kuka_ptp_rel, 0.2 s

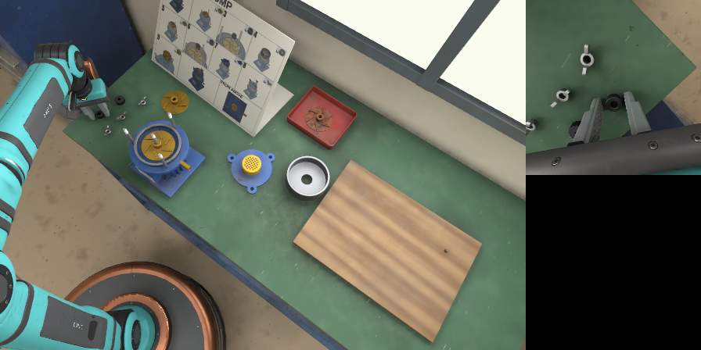R joints -21 4 109 0 67 -10, 629 217 14, 0 0 -100, -52 86 0, 31. Camera 226 -367 922, 36 8 -93, 27 -96 2

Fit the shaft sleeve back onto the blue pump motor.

PTP_REL {A1 -0.02, A2 0.02, A3 -0.09, A4 -0.03, A5 0.18, A6 0.03}
GRIP(0.3)
